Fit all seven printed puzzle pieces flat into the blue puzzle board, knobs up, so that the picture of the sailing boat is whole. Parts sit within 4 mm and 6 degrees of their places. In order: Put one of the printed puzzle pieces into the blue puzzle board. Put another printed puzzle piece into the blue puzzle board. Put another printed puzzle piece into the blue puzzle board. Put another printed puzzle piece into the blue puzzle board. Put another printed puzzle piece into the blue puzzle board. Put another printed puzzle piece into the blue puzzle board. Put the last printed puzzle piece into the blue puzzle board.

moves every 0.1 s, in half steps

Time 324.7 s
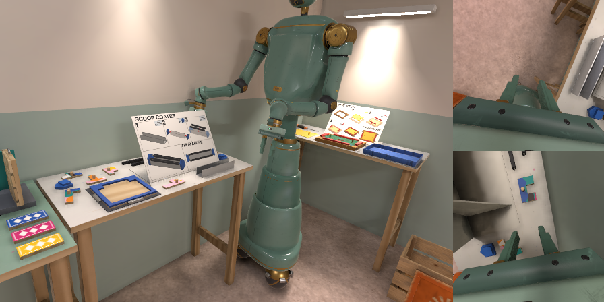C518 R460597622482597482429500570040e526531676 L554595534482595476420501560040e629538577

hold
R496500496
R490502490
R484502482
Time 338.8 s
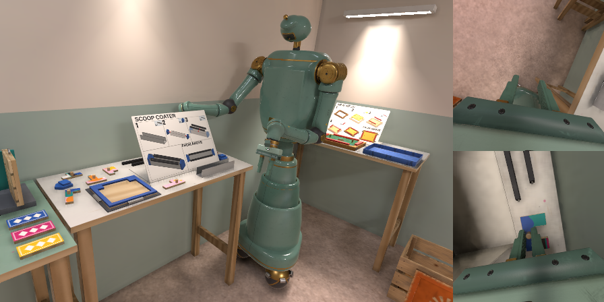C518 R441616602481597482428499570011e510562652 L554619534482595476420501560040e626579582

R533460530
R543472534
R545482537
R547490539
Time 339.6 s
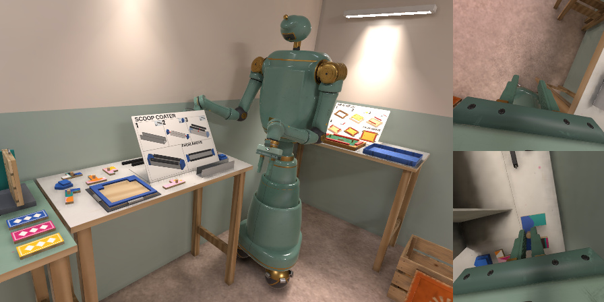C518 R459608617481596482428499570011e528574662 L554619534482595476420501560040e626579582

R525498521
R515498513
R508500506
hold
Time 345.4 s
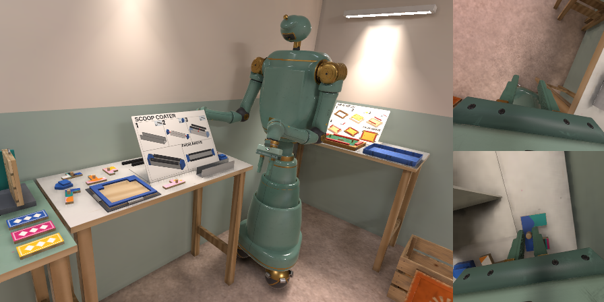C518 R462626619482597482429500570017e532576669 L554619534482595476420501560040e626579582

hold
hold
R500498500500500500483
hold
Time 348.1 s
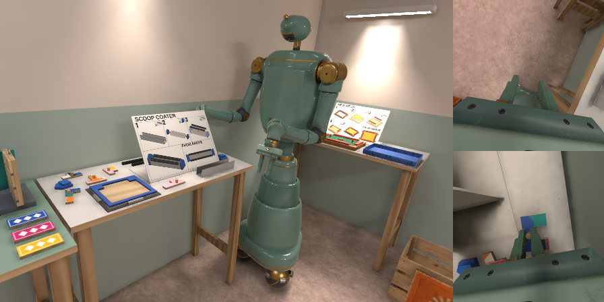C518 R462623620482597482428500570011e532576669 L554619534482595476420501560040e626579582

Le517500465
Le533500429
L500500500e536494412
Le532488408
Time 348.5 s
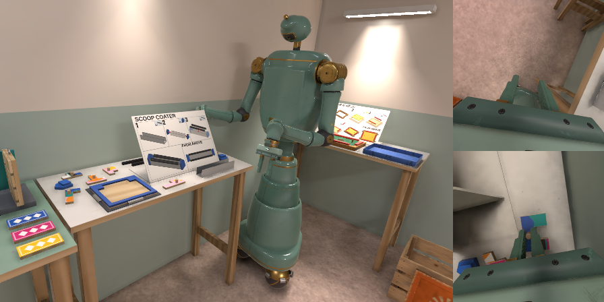C518 R462623619482597482428500570011e532576669 L553619534483595475420501560040e631579570

Le526480405
R500500500 Le521474405
Le514468406
Le508462408
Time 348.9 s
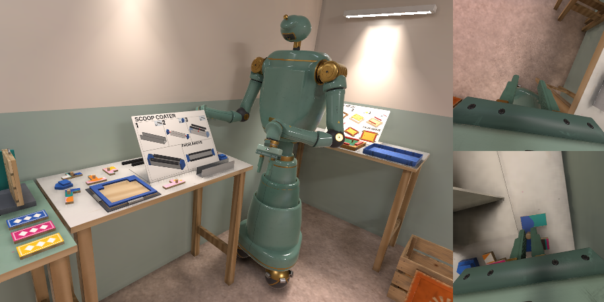C518 R462623619482597482428500570011e532576669 L553619534483595475420501560040e635574550

L500500500501500501490e501456412
R501496501 L501498501503498500500e498466436
R501492501 L504496502503496500500
R504486502 L504492502503490500500
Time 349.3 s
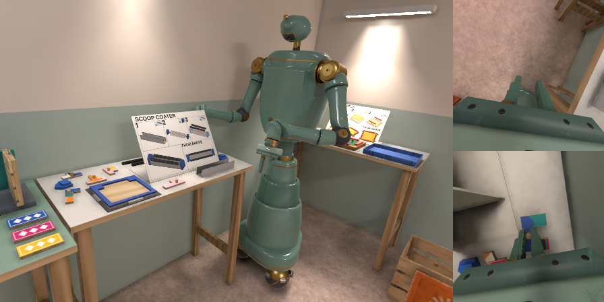C518 R462622619482597482429500570011e532576669 L554619534483595475418500558030e635567537

R506476503 L504490502503482500500
R508470503 L503486503504476499500
R511466503 L506484503504472499500
R517468506 L507484502503470500500
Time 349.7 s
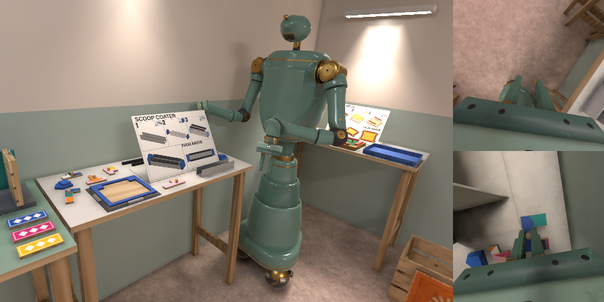C518 R464615620482597482428500570011e534576668 L555616534488596475409499542030e634569540

R525472507 L508484503503468500500
R532478508501500501500 L508484503504468499500e487510518
R534482510 L506484503504470499500
R535486508 L506484503503470500500
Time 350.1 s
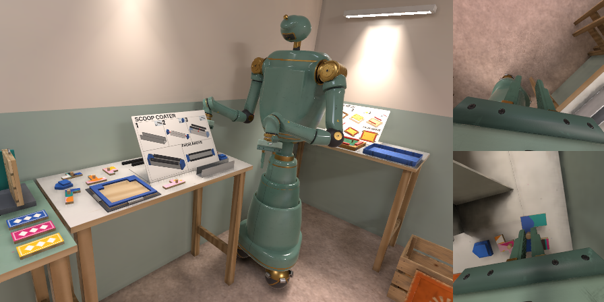C518 R471611622481597482429499570011e540578668 L556612534494597476402498519030e631572544

R538490509 L508484503503468500500
R539492507499498499500 L507482505504468499500
R539494504499496499500 L506482503504470499500
R540494502501494499500 L506484503504470499500
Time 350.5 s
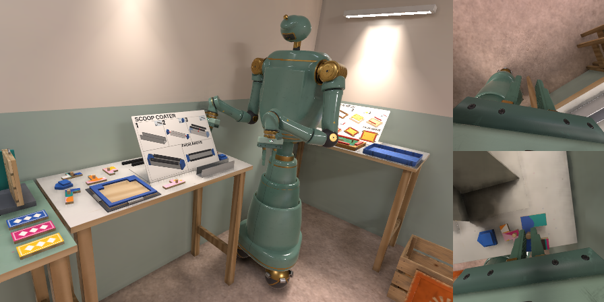C518 R479609623482597481427500569011e547579669 L558609535499598478400498496030e628575551

R540494502501492499500 L507484505504470499500
R540494499500490500500 L507484505501470499500
R541496497500490500500 L506482503501468499500e473510547
R537496496500490500500 L504484504503470500500
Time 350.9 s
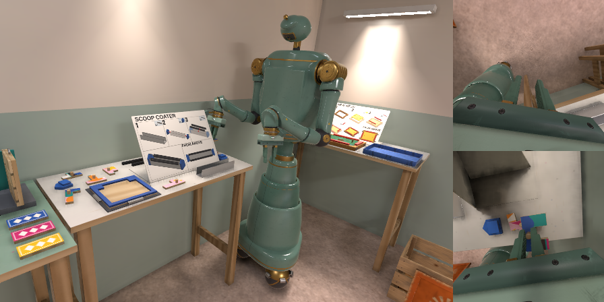C518 R488608623483597480423499563011e553579671 L559605536504598481404499473030e623577561

R531496496500490500500 L503484503503476500500e454508586
R526498495 L504488502501482499500e448504597
R517500498500496500500 L504494504501486499500
R508500500 L503498503
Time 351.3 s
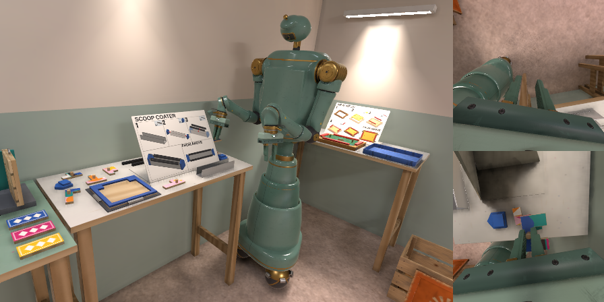C518 R492608622484597480420499560011e557579672 L560603537507599484408500460030e615578576

L501498499499498499500
hold
hold
hold
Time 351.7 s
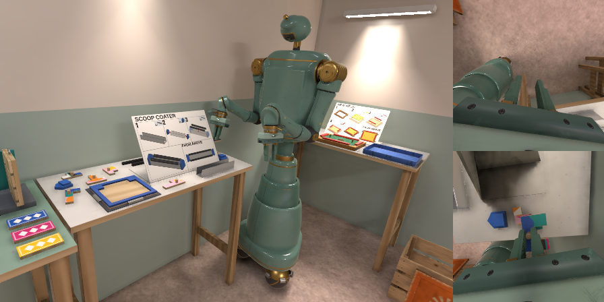C518 R493608622484597480420499560011e557579672 L560603537507598484408500460030e614578577

hold
hold
B500501495
B499503486
B498506477
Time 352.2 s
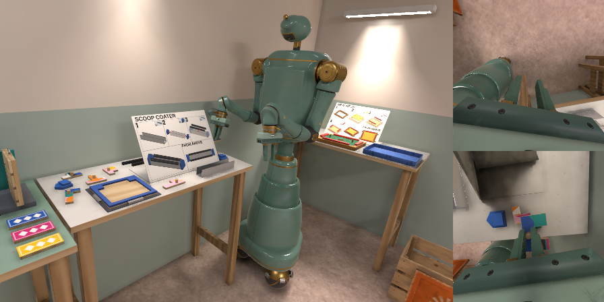C518 R493608624484597480421499561011e559579673 L558603537507598484408500462030e614578576

B497508469
B496510460
B496512452
B495514444
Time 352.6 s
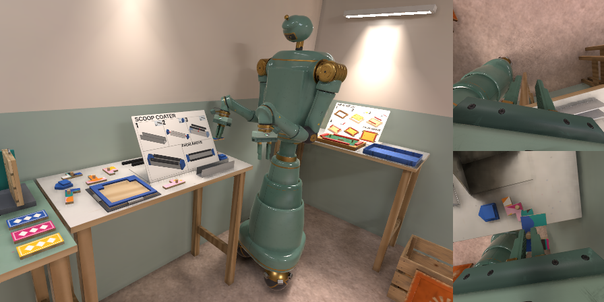C518 R496608634481597482428499570011e567579675 L552603540505598483404500473030e611578573

B495516438
B495517432
B494518427
B493519423
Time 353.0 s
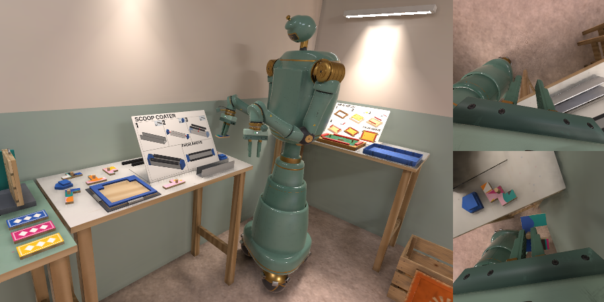C518 R505608650478597486444499583011e583579676 L540603547502598482400500493030e605578567

B494520420
B494521418
B493521419
B493521418
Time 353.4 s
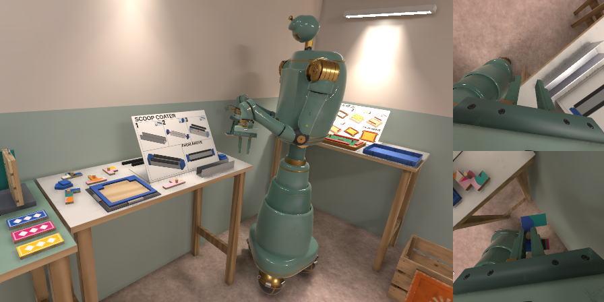C518 R520608666475597492466499594011e601579673 L529603558497598482401500517030e597578562

B494520420
B494520422
B494519425
B494518429
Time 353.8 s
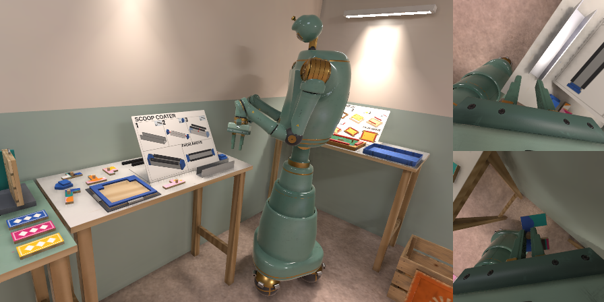C518 R537608679474597498488499599011e618579666 L521603571493598483408500540030e588578559

B495516435
B495514441
B496513448
B496511456
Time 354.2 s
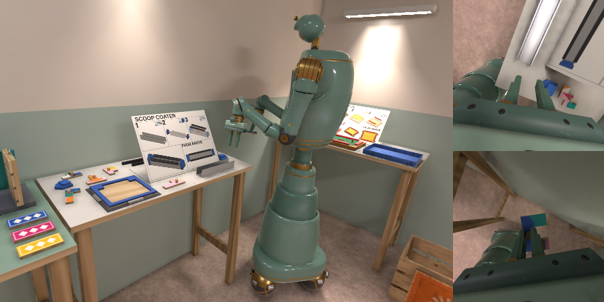C518 R552608685474597502506499600011e629579658 L517603582490598485417500555030e580578559

B497509464
B498507473
B498505482
B499502491
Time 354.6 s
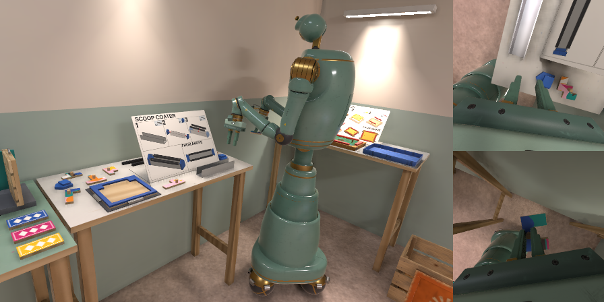C518 R560608687474597505515499599011e634579654 L515603588489598486422500562030e577578559

hold
hold
hold
hold
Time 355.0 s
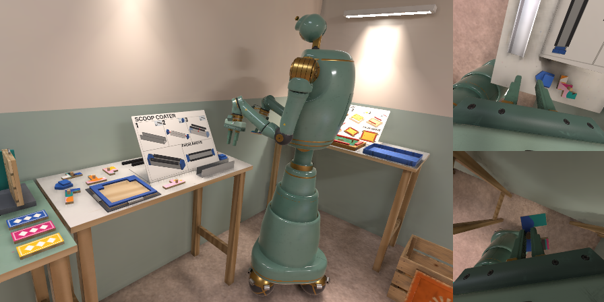C518 R560608688475597505516499599011e634579654 L515603588489598486422500563030e576578559

hold
hold
L497500506500500500496
L490502512
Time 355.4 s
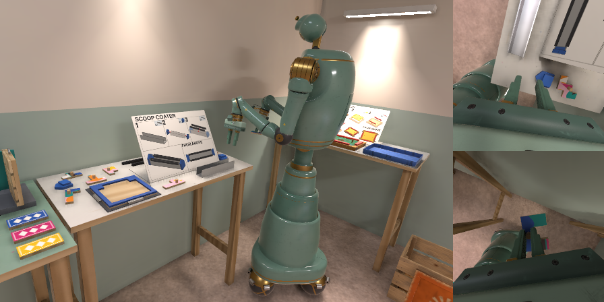C518 R560608687474597505515499599011e634579654 L515603589489598486422500563026e576578559

L478502523
L470504533e471490524
L464506544e466486534
L460506551e462484538
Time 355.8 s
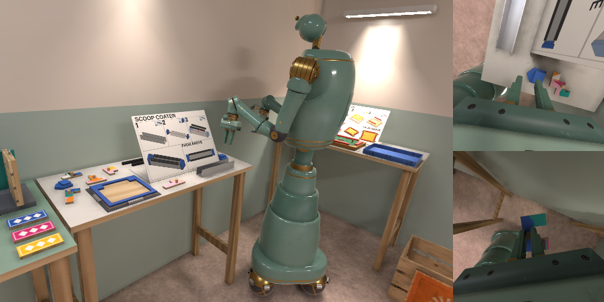C518 R560607687474597505515499599011e634579654 L509604595489598486422501563026e570576564

L454506551501502501500e456480535
L453506552
L453508552
L456512549
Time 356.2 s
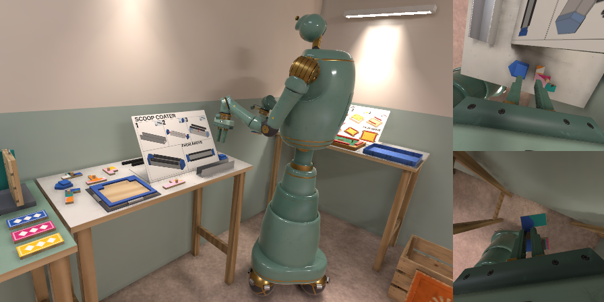C518 R560608687474597505515499599011e634579654 L499606607489598486423501563026e559571570

L459522546
L460532539
L469540526
L480542513
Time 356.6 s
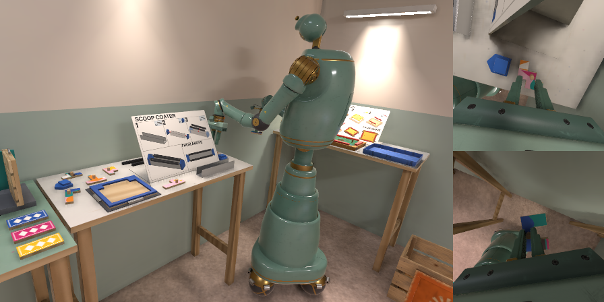C518 R560608688475597505515499599011e634579654 L491613615489598485422501563026e549565573

L487534507503502500500e478492491
L493520501
L497508500
hold
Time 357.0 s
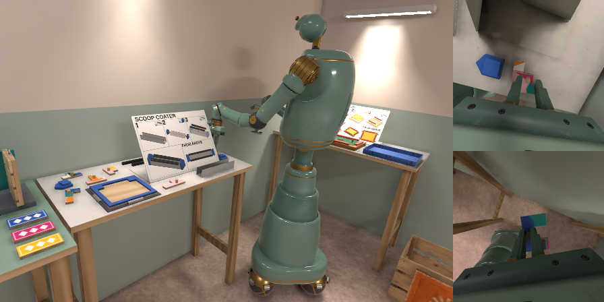C518 R560608687475597505515499599011e634579654 L489618616489598486423500564026e546564571

L500500500
hold
L500500500500500500493
L501504501
L503508503
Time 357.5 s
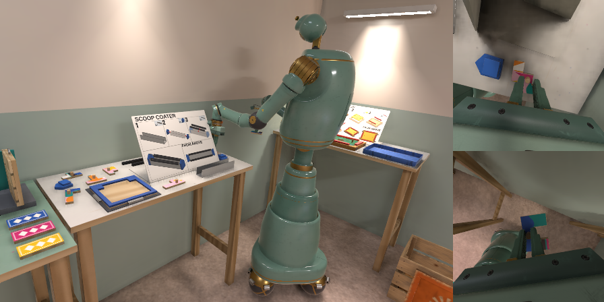C518 R560608687474597505515499599011e634579654 L489619616489598486423500564019e545564571

L501508504
L501510501
L501512501
L501512499
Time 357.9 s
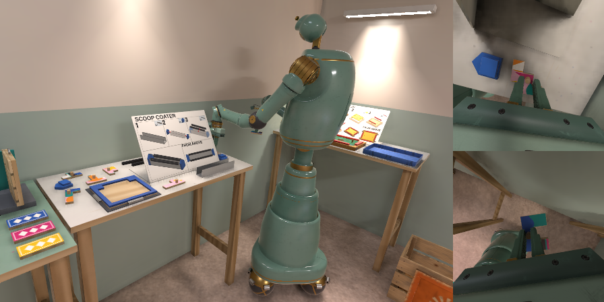C518 R560608687474597505515499599011e634579654 L489621616489598486423500564019e545564572

L501510499
L501510499
L500510500
L500508500
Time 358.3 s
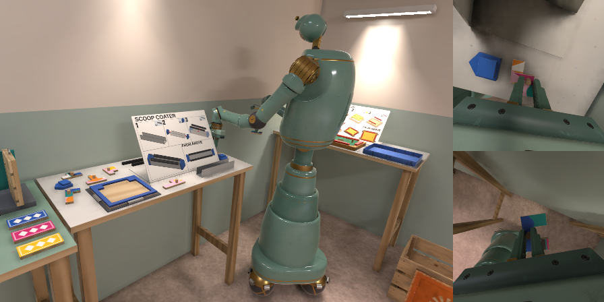C518 R560608687474597505515499599011e634579654 L489623616489598486423500564019e545564572

L500508500
L500508500
L500506500
hold
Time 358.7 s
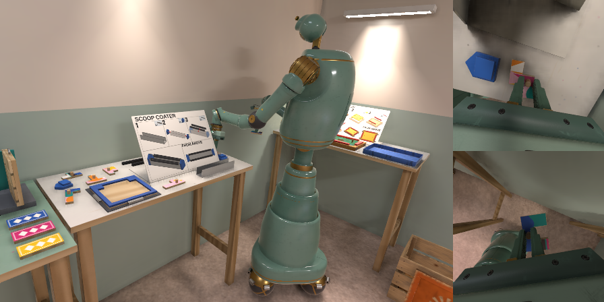C518 R560608687474597505515499599011e634579654 L489625616489598486423500564019e545563572

L501502499
L500502500
L500502500
hold
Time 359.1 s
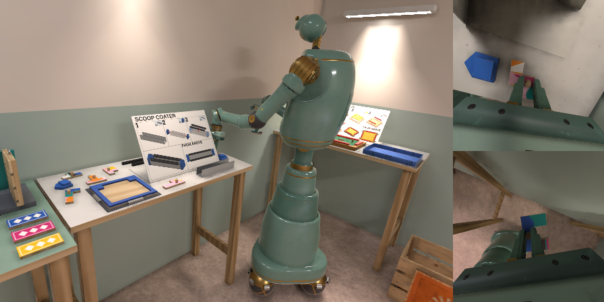C518 R560608687474597505515499599011e634579654 L489626616489598486423500564019e545563572

L500500500
L500502500
hold
L500500500
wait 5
L501498499
L501498499500498500481
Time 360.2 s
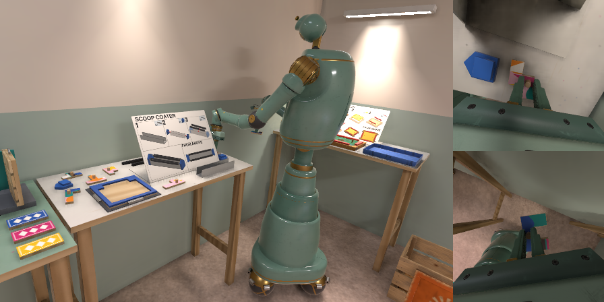C518 R560608687475597505515499599011e634579654 L489626616489598487423500564019e545563572

hold
L500498500
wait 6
L500498500
L500496500
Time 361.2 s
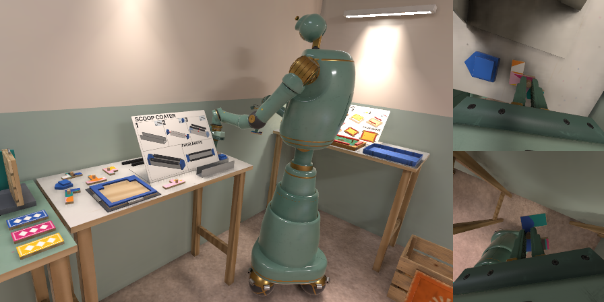C518 R560608687474597505515499599011e634579654 L489625616489598486422500563011e545563572

L500494500
L501494499
L501492499
L500490500
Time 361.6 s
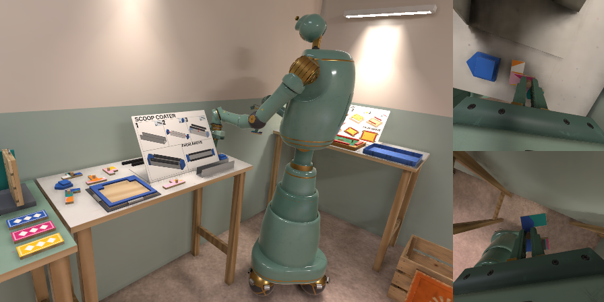C518 R560608687475597505515499599011e634579654 L489624616489598486423500563011e545563572

L501486501
L501482501
L501478499
L500474500
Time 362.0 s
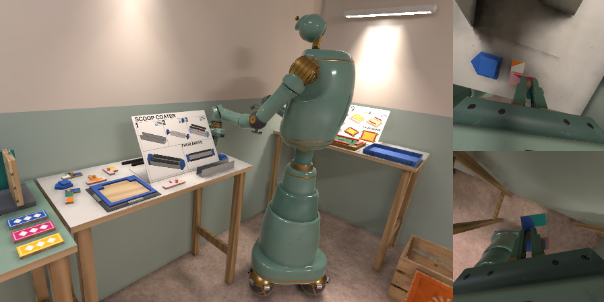C518 R560608688475597505515499599011e634579654 L489621616489599487422500563011e545564572

L500474500
L500478500
L501482499499500501500
hold
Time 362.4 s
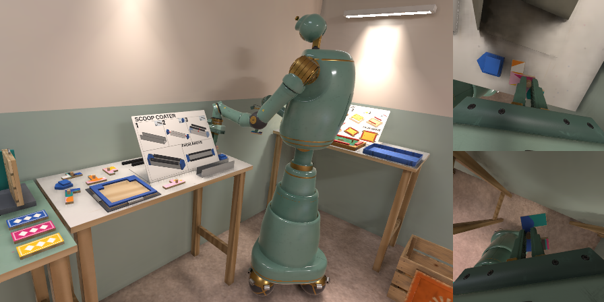C518 R560608688475597505515499599011e634579654 L489616616489598486423500563011e546564573

hold
hold
hold
R500494500 L500494500
R500482500e500484500 L500482500e497480497
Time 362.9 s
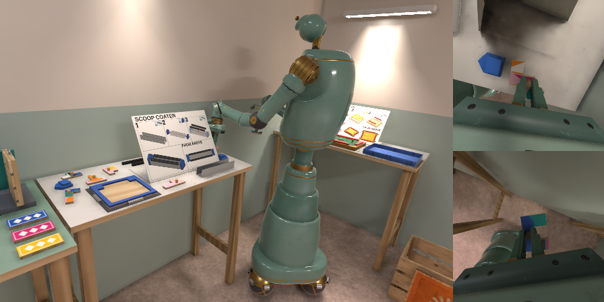C518 R560607688474597505515499599011e634579653 L489615616489598486423500563011e547564573

R500466500e501466501 L500466500e497460497
R501452499e500456500 L500452500e499450499
R501446499e495456494 L503446500e501454501
R500450500e496458496 L501450499e503454500
